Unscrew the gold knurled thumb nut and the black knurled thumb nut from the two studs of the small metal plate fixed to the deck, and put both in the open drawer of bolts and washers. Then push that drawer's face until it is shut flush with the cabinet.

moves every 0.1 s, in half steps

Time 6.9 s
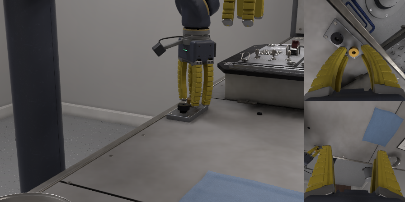C516 R539518434500600499467499406110e454465422 L527574513500600500463499593039e520500598

L500510500
hold
hold
L500500500
hold
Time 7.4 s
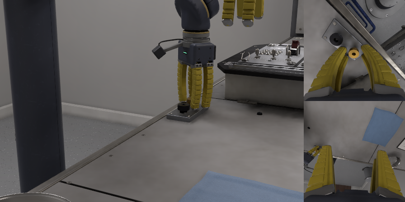C516 R539518434500600499467499406110e454465422 L527576513500600500463500593039e519501598

L500500500498500500482
hold
L498500498
hold
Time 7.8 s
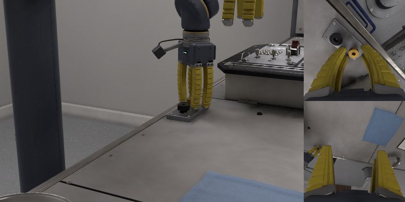C516 R539518434500600500467499406110e454465422 L527576513500600500463500593039e519501598

hold
hold
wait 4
L500500500500500500477
hold
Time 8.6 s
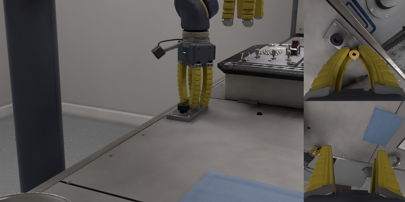C516 R539518434500600499467499406110e454465422 L526576513500600500463500593023e519501598

hold
hold
hold
hold
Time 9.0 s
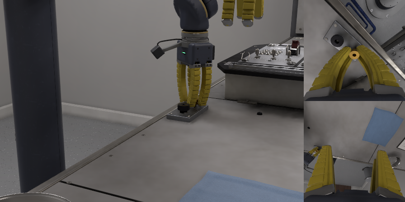C516 R539518434500600500467499406110e454465422 L526576513500600499463500593012e519501598

R500500500 L504502501
L502502500
hold
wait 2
L502502500502494498500
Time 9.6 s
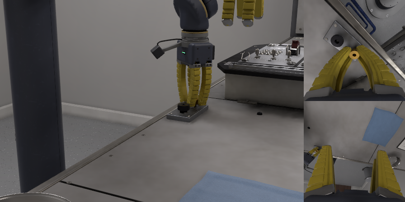C516 R539518434500600499467499406110e454465422 L526576513500600500463500593011e519501598

L502500500502478498500
L500500500500464500500
L500500500498456500500
L500500500500456500500
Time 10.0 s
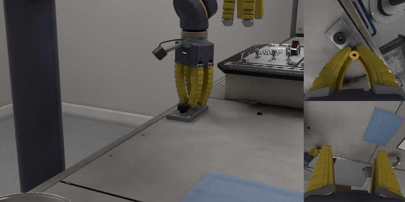C516 R539518434500600500467499406110e454465422 L526576513500600500444500583011e519503598

L500500500500456500500
L500500500500456500500
L500500500500456500500
L500500500500458500500
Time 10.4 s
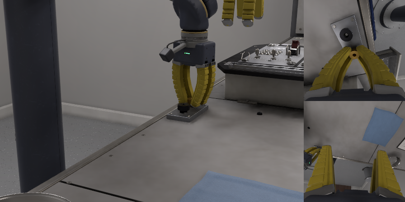C516 R539518434500600500467500406110e454465422 L526576513500600500421500562011e518505598

L500500500500458500500
L500500500500458500500
L500500500500458500500
L500500500500458500500
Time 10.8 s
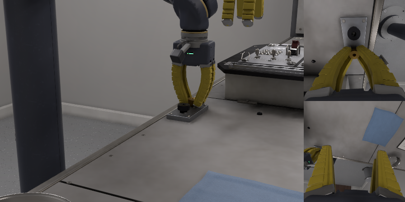C516 R539518434500600500467499406110e454465422 L526576513500600500406500535011e517507598

L500500500500458500500
L500500500500468500500
hold
hold
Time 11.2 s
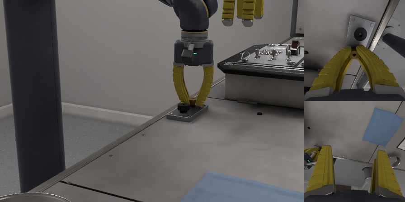C516 R539518434500600500467499406110e454465422 L526576513500600500401500514011e516508598

L500500500500500500500
L500500500500474500500
L500500500500438500500
L500500500500414500500
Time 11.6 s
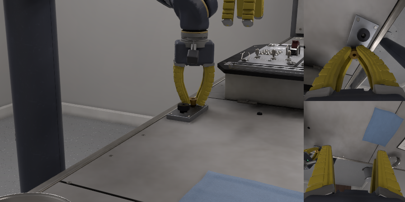C516 R539518434500600500467499406110e454465422 L526576513500600500400500494011e515510598

L500500500500434500500
L500500500500470500500
hold
hold
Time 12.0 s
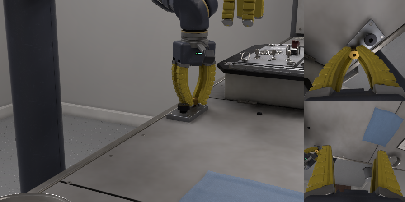C516 R539518434500600500467499406110e454465422 L526576513500600500406500465011e514512598

L500500500500500500515e520466501
L500500500500500500509e538432500
hold
hold
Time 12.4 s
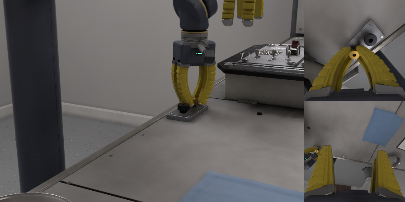C516 R539518434500600499467499406110e454465422 L526576513500600500407500464011e518503598

L500500500
hold
hold
hold
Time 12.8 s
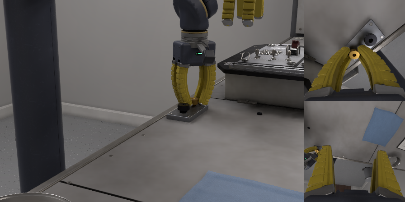C516 R539518434500600499467499406110e454465422 L526576513500600500406500465019e518503597

L500500500500500500481
hold
hold
hold
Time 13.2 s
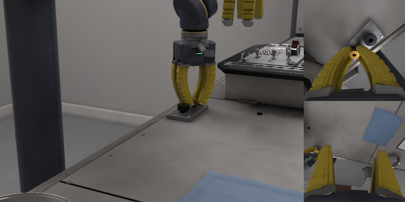C516 R539518434500600499467499406110e454465422 L526576513500600500406500465012e518503597

hold
hold
hold
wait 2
L500502500500494500500
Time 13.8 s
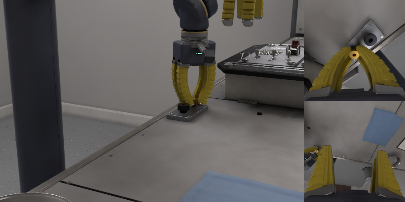C516 R539518434500600499467499406110e454465422 L526576513500600500407500464011e518503597

L500500500500480500500
L500500500500464500500
L500500500500458500500
L500500500500458500500
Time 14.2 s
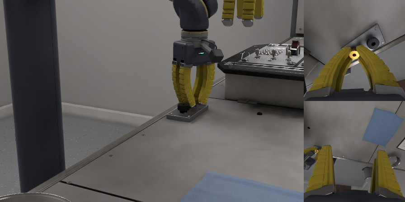C516 R539518434500600500467499406110e454465422 L526575513500600500418500443011e518505598

L500500500500456500500
L500500500500456500500
L500500500500458500500
L500500500500458500500
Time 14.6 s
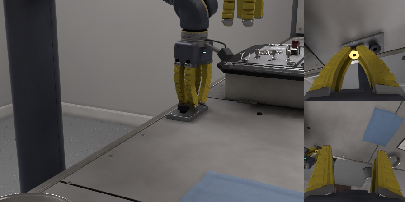C516 R539518434500600500467500406110e454465422 L526575513500600500440500420011e517507598

L500500500500456500500
L500500500500458500500
L500500500500458500500
L500500500500458500500
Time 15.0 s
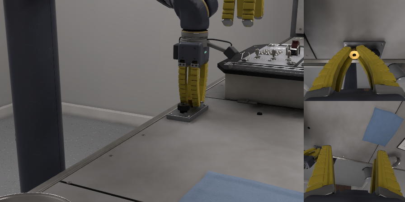C516 R539518434500600500467500406110e454465422 L526575513500600500467500406011e515509598

L500500500500458500500
L500502500500470500500
L500502500500486500500
hold
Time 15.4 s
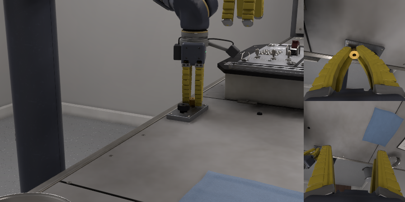C516 R539518434500600500467499406110e454465422 L526575513499600500484500401011e514511598

hold
L500500500500488500500
L500500500500450500500
L500500500500414500500
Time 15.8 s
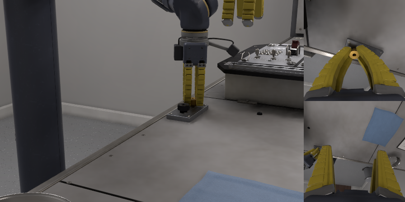C516 R539518434500600500467499406110e454465422 L526575513500600500507500400011e514512598

L500500500500398500500
L500500500500396500500
L500500500500396500500
L500500500500396500500
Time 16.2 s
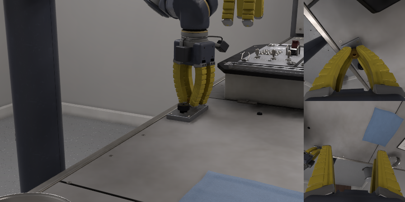C516 R539518434500600500467500406110e454465422 L526575513500600500573500432011e511515598

L500500500500396500500
L500500500500394500500
L500500500500394500500
L500500500500402500500
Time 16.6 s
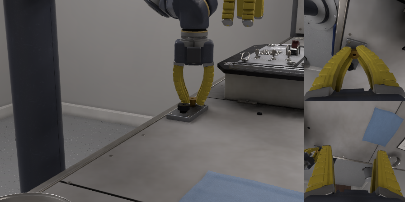C516 R539518434500600500467499406110e454465422 L526575513500600500600500500011e511515598

L500500500500438500500
L500500500500476500500
hold
hold
L500498500
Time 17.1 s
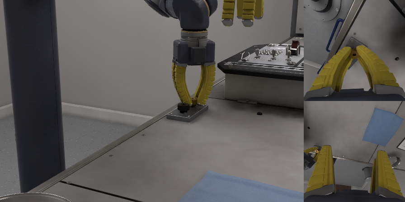C516 R539518434500600499467499406110e454465422 L526575513500600500598500519011e511515598

L500496500
hold
hold
L500500500500500500515
